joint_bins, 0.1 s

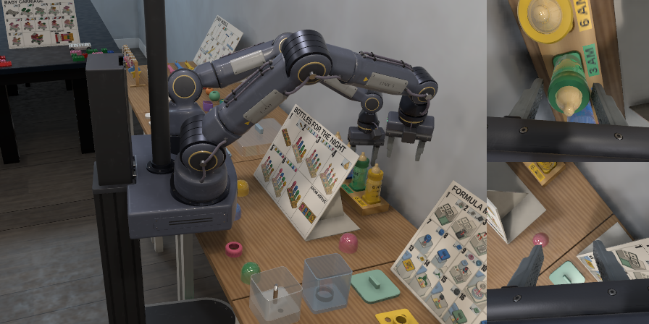R joints 7 38 8 71 -11 64 -61, 595 -222 325, 13 26 -96, 89 -45 0, 62. L joints -6 73 7 50 -30 64 -79, 643 96 128, 0 0 -100, -98 20 0, 60. Torso joints 594. Base. Camera -95 -1354 954, 20 86 -47, 98 -21 3

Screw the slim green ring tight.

128 128 128 128 128 128 128 144 126 128 121 128 135 127 166 139 128 128 128 128
